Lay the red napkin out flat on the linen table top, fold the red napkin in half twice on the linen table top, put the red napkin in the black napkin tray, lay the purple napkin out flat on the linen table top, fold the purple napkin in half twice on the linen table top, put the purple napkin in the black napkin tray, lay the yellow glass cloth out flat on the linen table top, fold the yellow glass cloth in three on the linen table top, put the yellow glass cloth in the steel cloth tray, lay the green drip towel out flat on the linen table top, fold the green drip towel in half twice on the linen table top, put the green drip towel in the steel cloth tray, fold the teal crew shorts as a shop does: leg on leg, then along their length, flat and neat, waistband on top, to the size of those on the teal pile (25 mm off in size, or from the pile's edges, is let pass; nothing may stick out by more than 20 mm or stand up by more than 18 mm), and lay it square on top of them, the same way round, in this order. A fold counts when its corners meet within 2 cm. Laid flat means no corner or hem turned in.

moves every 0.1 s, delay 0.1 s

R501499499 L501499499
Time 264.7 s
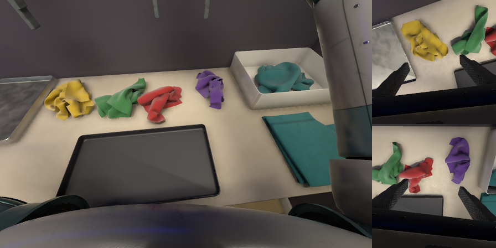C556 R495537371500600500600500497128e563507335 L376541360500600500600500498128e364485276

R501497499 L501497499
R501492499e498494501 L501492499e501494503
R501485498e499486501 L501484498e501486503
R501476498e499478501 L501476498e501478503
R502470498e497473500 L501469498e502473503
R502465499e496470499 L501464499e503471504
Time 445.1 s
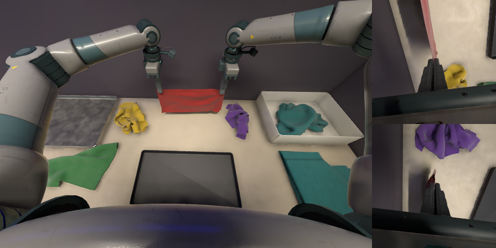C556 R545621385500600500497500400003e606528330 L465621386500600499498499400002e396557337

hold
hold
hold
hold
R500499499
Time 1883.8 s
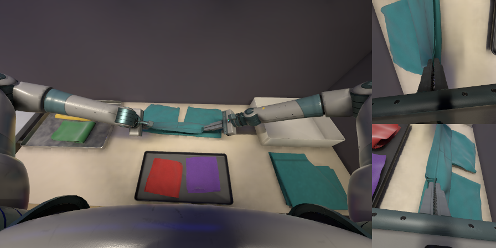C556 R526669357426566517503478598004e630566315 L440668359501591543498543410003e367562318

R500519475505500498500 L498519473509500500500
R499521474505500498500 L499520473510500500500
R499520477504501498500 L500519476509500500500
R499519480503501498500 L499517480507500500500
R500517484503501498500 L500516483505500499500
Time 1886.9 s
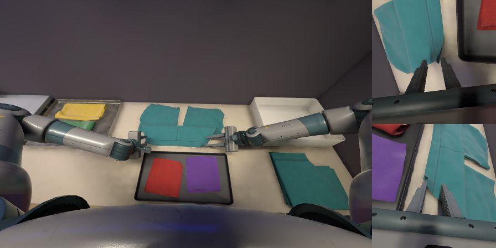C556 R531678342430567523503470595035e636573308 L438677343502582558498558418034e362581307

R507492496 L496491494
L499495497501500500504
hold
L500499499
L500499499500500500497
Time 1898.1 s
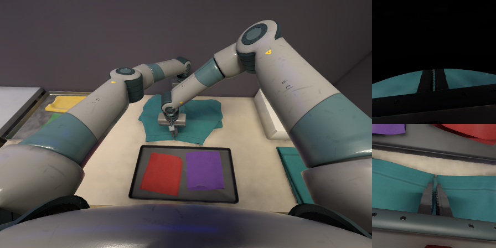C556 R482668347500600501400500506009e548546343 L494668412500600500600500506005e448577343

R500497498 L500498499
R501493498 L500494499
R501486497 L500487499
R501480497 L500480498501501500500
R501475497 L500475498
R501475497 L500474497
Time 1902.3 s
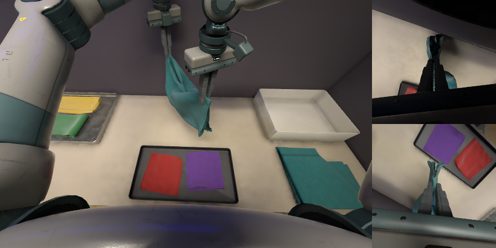C556 R516584334500600501410500455009e597497321 L476585410500600500589500545004e423530343

R531490499500482500500 L478488492500483500500
R530494504500482499500 L481492491499483500500
R529495510500482499500 L482495491499482500500
R529496518500482499500e522513495 L483496490500482500500
R528496525499482500500 L483497490500482500500
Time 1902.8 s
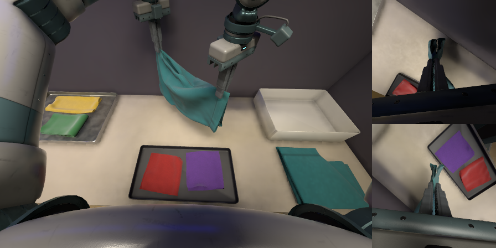C556 R530580336500600501426500432006e612502315 L466580407500600500573500568004e412527340

R528497531500482499490 L484497489500482500500
R527497537500482499500 L485497489500482500500
R527498540501482499500 L487497489500482500500
R527498543500482500500 L489497490500482500500
R526498543501482500500e504514504 L493498490500482500500
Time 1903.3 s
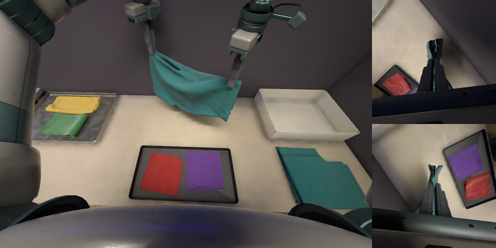C556 R540580349500600500444500417006e618508315 L460580403500600500556500583004e406527338

R526498543501482499500 L496498491500482500500
R525499544501482499500 L499499492500482500500
R525500546501482499500 L500500493500482500500e501498500
R524501550501482500500 L502502494500482500500
R523503552501482500500 L504503494500482500500
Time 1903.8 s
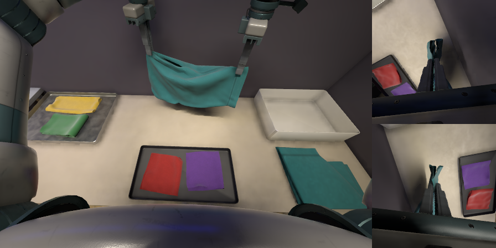C556 R550579368500600500467500406006e619514317 L459580400500600500533500595004e402526337

R522504554501483500500 L506503494499483500500
R521504553501483499500e479512519 L507503495500483500500
R518503546501486499500 L506503496500486500500
R513502535501489499500 L506502496500489500500
R507500521
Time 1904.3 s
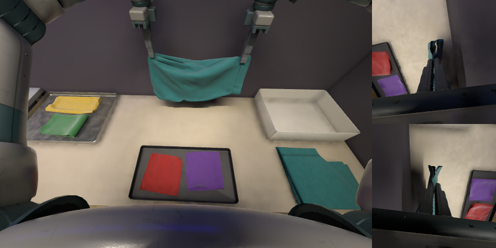C556 R559582390499600499491499400006e613519323 L461582398500600500509500600004e403526336

R503499510
L500499498
hold
hold
hold
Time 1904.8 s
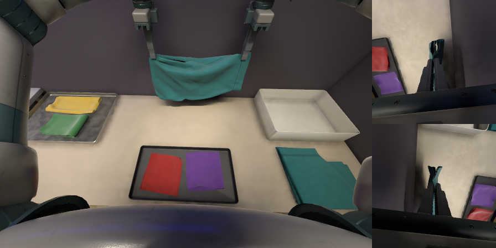C556 R561582396500600500496500400006e610520325 L462582398500600500503500600004e403526337

hold
R499498498
hold
hold
hold
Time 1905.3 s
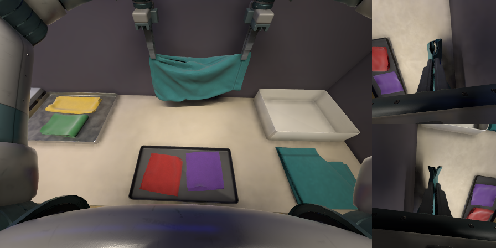C556 R561582395500600500496500400006e610520325 L462583398500600500503500600004e403526337

hold
hold
hold
hold
hold
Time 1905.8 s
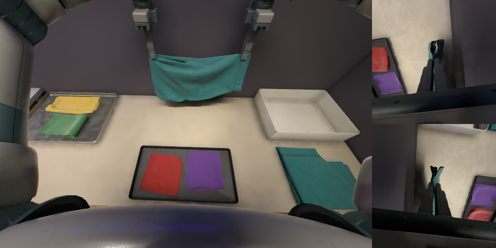C556 R561582395500600500496500400006e610520325 L462583398500600500503500600004e403526337

hold
hold
hold
hold
hold
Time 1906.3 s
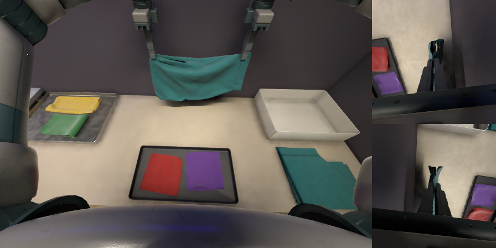C556 R561582395500600500496500400006e610520325 L462583398500600500503500600004e403526337

hold
hold
hold
hold
hold
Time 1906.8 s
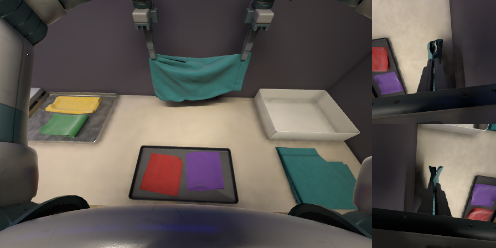C556 R561582395500600500496500400006e610520325 L462583398500600500503500600004e403526337

hold
hold
hold
hold
hold
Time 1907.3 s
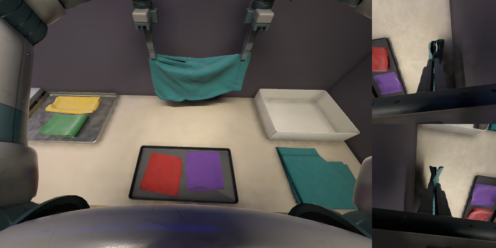C556 R561582395500600500496500400006e610520325 L462583398500600500503500600004e403526337

hold
hold
hold
hold
hold
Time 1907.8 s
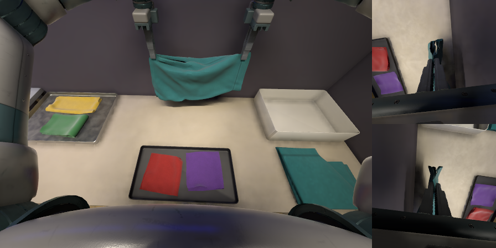C556 R561582395500600500496500400006e610520325 L462583398500600500503500600004e403526337

hold
hold
hold
hold
hold
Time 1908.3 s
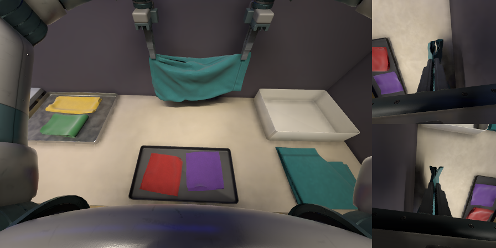C556 R561582395500600500496500400006e610520325 L462583398500600500503500600004e403526337

hold
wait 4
R499501501502499500500 L498501502502499500500
R499504505505499500500 L497504505504499499500
R500508510508499500500 L495508510508500499500
R500511514510500499500 L495511514510500499500
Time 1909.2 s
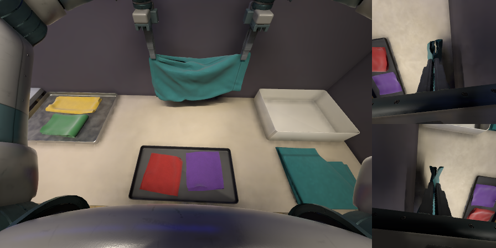C556 R561583396500600502496502400006e611521325 L462583399500600502503498600004e403526337

R500512517511500499500 L494512517512500500500
R500513518512500499500 L494513518512500500500
R500513518513500500500 L494513519513500500500
R500514518513500500500 L493514519513500499500
R500513518513500500500 L493513519513500499500
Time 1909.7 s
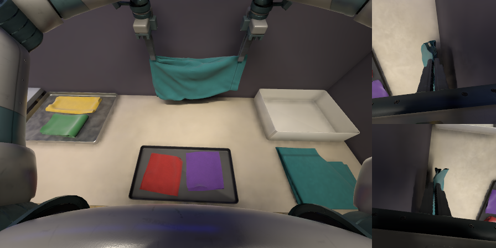C556 R561588403501599517497517401006e613523324 L460589406501599517503483599004e398530335

R500513517512500499500 L494513518512500499500e492509498
R500510515511500499500e503507500 L495511515510500500500
R501508512509500499500 L496508511508500500500
R501504507506500500500 L498504506506500500500
hold
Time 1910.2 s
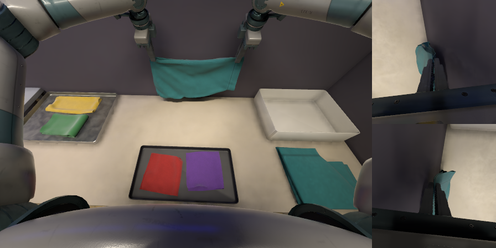C556 R561594411501595532497532405006e616526323 L457594413501595532503468595004e394532334

hold
hold
hold
hold
hold
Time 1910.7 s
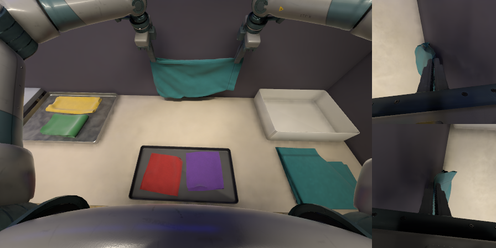C556 R561595412501594534497534406006e617527323 L457595414501594534503466594004e393533334

hold
hold
hold
hold
hold
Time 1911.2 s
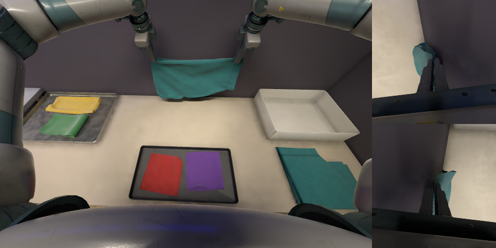C556 R561595412501594534497534406006e617527323 L457595414501594534503466594004e393533334

hold
hold
hold
hold
hold
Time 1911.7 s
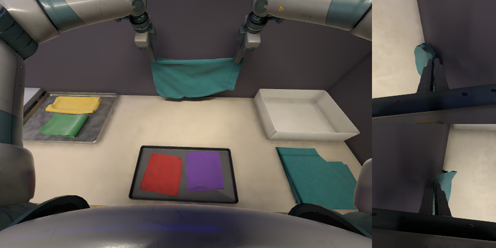C556 R561595412501594534497534406006e617527323 L457595414501594534503466594004e393533334

hold
hold
hold
hold
hold
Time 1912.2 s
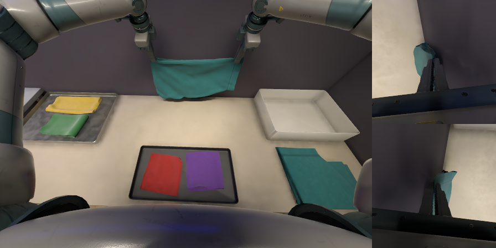C556 R561595412501594534497534406006e617527323 L457595414501594534503466594004e393533334

hold
hold
hold
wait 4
R501503499 L499503499
R501508498 L498509499
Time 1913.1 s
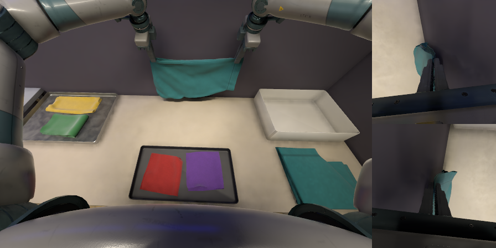C556 R561595412501594534497534406006e617527323 L457595414501594534503466594004e393533334

R502517498 L497517499
R502522497 L497522498
R501524491502500500500 L498523491502500500500
R500524482503500499500 L498522482503500500500
R499522473504500499500 L498520473504500500500
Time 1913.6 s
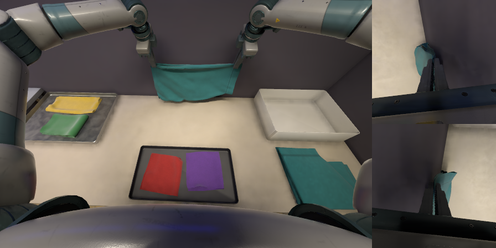C556 R562603410501594535496535406006e618530323 L456603413501594535503465594004e391537334

R499519467504500500500e517506489 L498518467
R499517463503500500500 L498518463503500500500
R499517461502500500500 L498519461e482508490
R498518460502500500500 L498520460502500500500
R498519460502500500500 L498520460502500500500
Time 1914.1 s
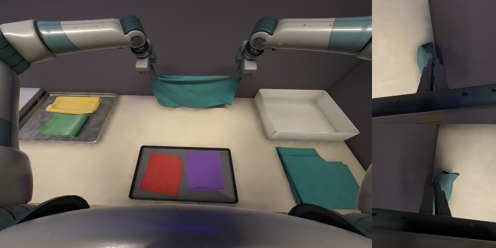C556 R561611397501592540497540408006e626533319 L456612400501592539503461592004e383541330

R499521459 L499522458502500500500
R499523457501500499500e513510490 L498524457e487512493
R499526456501500499500 L498526456501500500500
R499527456 L498527457
R499529458501500500500e506512495 L499529458501500500500e489540492
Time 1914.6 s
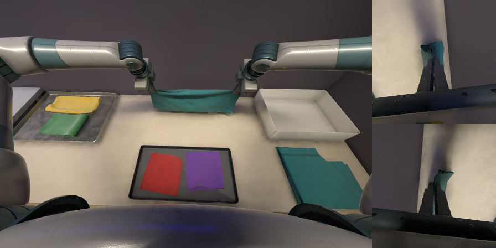C556 R561620381502591542497542409006e632537314 L456621383502591542503458591004e376545326

R499529460e509518494 L499530460e489560489
R498530463501500500500 L498530462e490570486
R498529464 L497529465501499500500e493568484
R498530466501500500500 L497530467502499500500e495563482
R499530468501500500500 L498531469e497557481
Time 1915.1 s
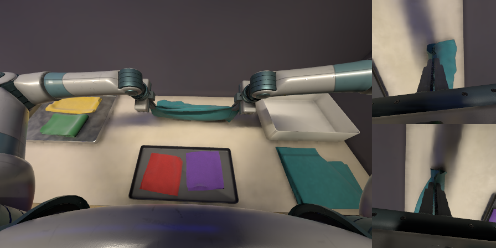C556 R561633365502590543497543410006e636545311 L455634368502591542503458591004e372566321

R499531470501500500500 L498532471e498551481
R499532473 L499532474e499545481
R500532476 L499532476501500501500
R500531479 L499531478e500534482
R500531480 L499531480
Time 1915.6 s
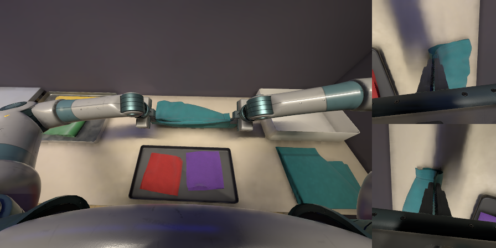C556 R560646354501590544497544410006e637555310 L455647357501590544502456590004e371587313

R499531482 L499531481e500530482
R499528484 L499528484e500530482
R500525487 L500525487e501531480
R500522489 L499521490e502530479
R499520491 L499520491e502529479
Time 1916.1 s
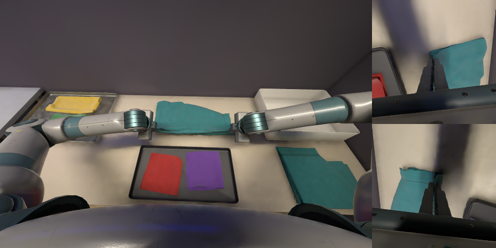C556 R560659348502590544497544410006e637564310 L455659351501590544503456590004e371600306

R499516493 L499517493e502525482
R499513495 L500513495
L500507497e502512491
R500504498
hold
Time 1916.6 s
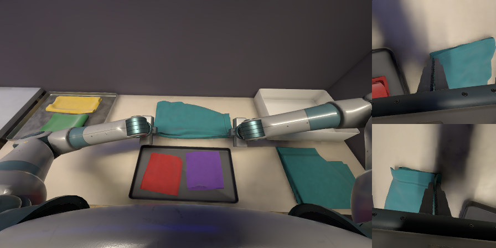C556 R560665346501590544497544410006e636569310 L455665349501590544503456590004e372609299

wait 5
L500500500
hold
hold
hold
R501500499497500500523 L500500498497500500524
R500500497493500500529 L499499496493500500530e503501503
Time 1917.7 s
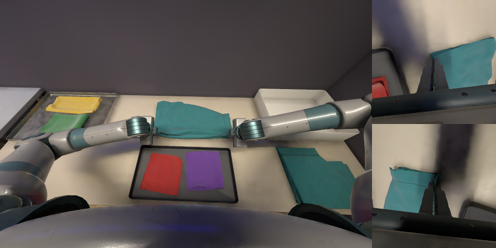C556 R560665346501590544497544410006e636570310 L455666349501590544503456590004e372610299

R500498491489500500500e498485506 L499497491489500500500
R499495484487500501503 L500495484486500500503
R499490481486500501500 L500491481486500500500
R500487480486500501500 L500487481486500500500
R499483484487500500500 L500483483487500501500
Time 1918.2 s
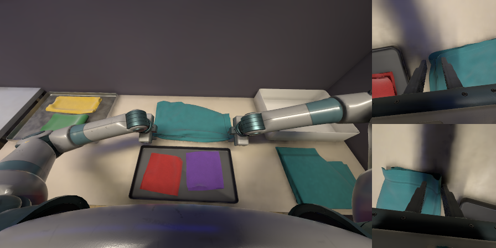C556 R560664342501595531497531405038e636565311 L455665345501595530503470595037e373609300

R499481487489499500504 L500480487489501501504
R499479492491496500500e498477504 L500479492491505501500
R499477496493492499500 L500477496493509502500
R500474501495487498500 L502475501495515502500
R501473506496484498504 L504473506496519503505
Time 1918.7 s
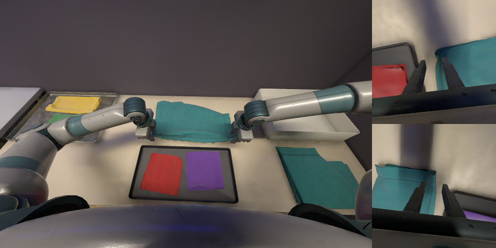C556 R560656337500599516500516401042e636556312 L455657340501599516507484598041e374605305

R502471511497482498500 L506472511497522503500
R502470514497481498500 L508471514498523503500
R502470517498480497500 L511471516498523503500e512475524
R502471518498480497505 L512471518498523503504e512470526
R502473519498480497500 L512473519498523503500
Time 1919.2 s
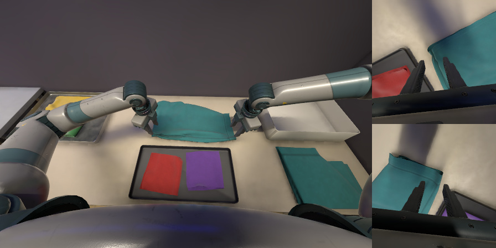C556 R560645342500599511526511404046e636545312 L457646345501599511537489592046e377597314

R501476519498480498500 L512475519498522502500e512469525
R501478519498479498500 L512476519498520502500
R500480519498478499504e493486504 L511478519498518501503
R500482519498478499500 L512479518498517501500e512474518
R499483520498477499500 L512480518498517500500e511470517
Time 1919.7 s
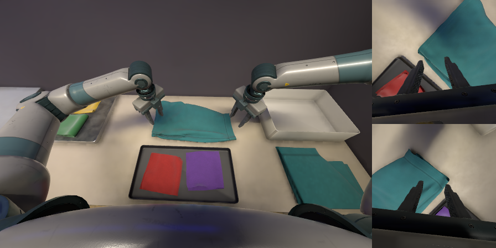C556 R561635350500600508553507416055e634538312 L462635353500600508563494577053e382585324

R499484520498477499500 L512480519498516500500
R499484521498477499505 L513480520498516500503
R498486521498477499500 L514481521498516501500
R498487522498477499500 L515482522499516501500
R498488522498477499500 L516483522499516501500
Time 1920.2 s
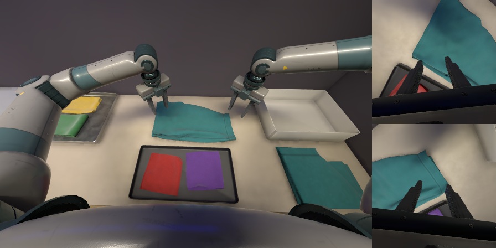C556 R561629359499600505578504437060e631534314 L467628361501600504580497560056e388575330

R498489523499477499504 L516484522499516501503
R497490523499477499500 L516484523498516501500
R497492523498478499500e483498514 L516486523498516500500
R497494521498481499500 L514489520498513500500
R497496516499485499500 L511491516499510500500
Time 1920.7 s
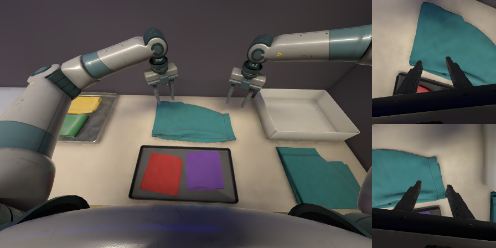C556 R560625369499600502594502466064e626533318 L474622371500600501591499540059e397570336

R498497509500490499500 L506495509500506500500
R499497504501495499505
hold
R500499499500500500497
hold
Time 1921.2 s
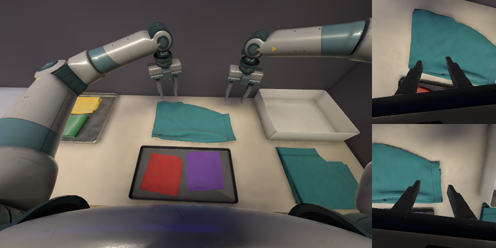C556 R559625373500600501598500479069e623533321 L477620375500600500595500532059e402568338

hold
hold
hold
R499499497501503500500 L500500497500504500500
R500501495501506500503 L502502495500509500500
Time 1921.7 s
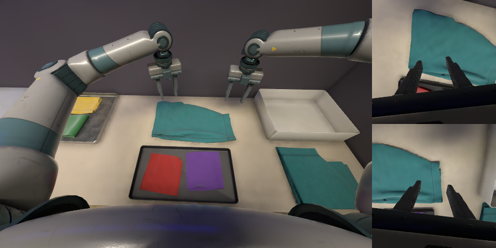C556 R559625373500600500598500479066e623533321 L477620375500600500595500531059e402568338

R500503491500511500500 L504505491500515500500
R500505488500514500496 L506507488500519500500
R500507486500516500500 L507508486500522500500
R500507486500517500496 L507509485500523500503
R501507486500518500500 L508510485500524500500e503503501
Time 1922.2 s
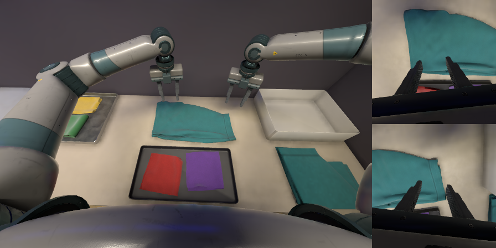C556 R559627369500600501593500463061e624534320 L479623372500600500600500509059e402569338

R501508485500518500500e503502498 L508511485500524500496
R500509485500518500500 L509511485500524500500
R500509485500518500500 L509511485500524500500
R499510485500518500500 L509512484500523500500
R500510485500518500496 L509512484500523500500
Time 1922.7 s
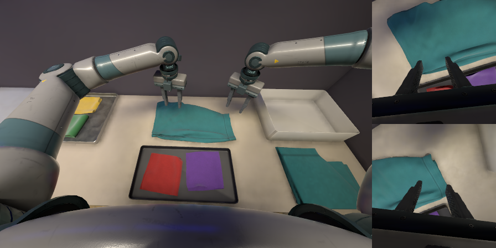C556 R560631364500600501580500440061e626534318 L483628366500600500597500474057e403571338

R499510485500517500500 L510512484500524500500
R500510485500517500500 L510512485500524500503
R499511484500518500500 L510513484500524500500
R500511484500518500500e502505499 L510513484500523500495
R499511484500517501500 L511513484500523500500
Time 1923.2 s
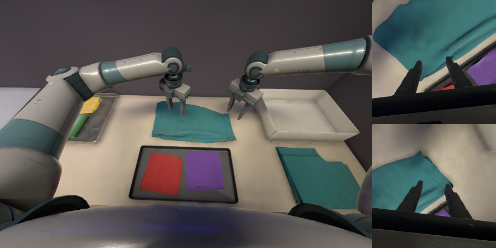C556 R560635358500600501562500422057e628537317 L487633360500600500582500443060e405574338

R499511484500517501497 L512513485500523500497
R499512484500517500500 L512514484500524500500
R499512484500517500500 L512515484500524500500
R498513484500516500500 L512515485500524500500
R498513484500516500500 L513516485500524499500
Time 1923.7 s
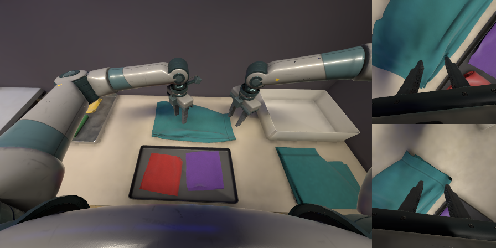C556 R560640352500600501541501409054e629539316 L492639354499600500559500419054e409577339

R498514484500516500500e500508501 L514516484500524499503
R499514485500517500503 L515517483500524500500
R499515485500517500500 L515518483500523500494
R499515484500517500494 L516518483500523500500
R499516483500516500500 L516518483500523500500e515506502
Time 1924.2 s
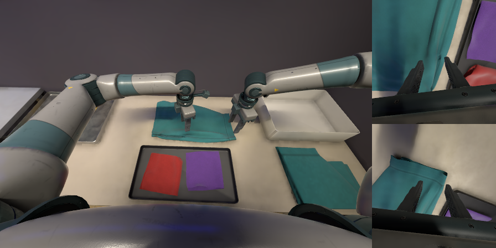C556 R559646346500600501518501402057e630542316 L498646348500600500528500404051e414580339

R499516484500516500500 L515517484500523500500
R499513486500514500500 L513515486500520499500
R499510489500511500500 L510512489500516499500
R499505493 L506508493
R498503495500503500500 L503503496500505500500
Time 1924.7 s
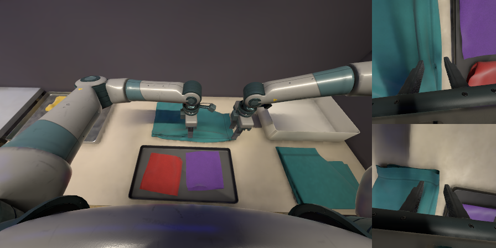C556 R559652341500600501498501400051e631547316 L504653342500600500500500400051e419582340

hold
hold
R499499499 L499499499
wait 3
L498499498
hold
hold
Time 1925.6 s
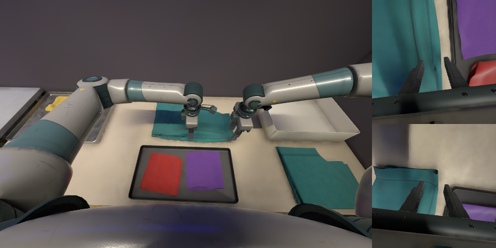C556 R559653340500600500497500400051e631548316 L505653342500600500497500400051e420583340

hold
hold
R499504498501500500497 L501506498501500500503
R498511497502500500492e499506502 L502513497502500500494
R498520496504500500500 L504523495504500500500
R498526496505500500500 L504528495504500499500
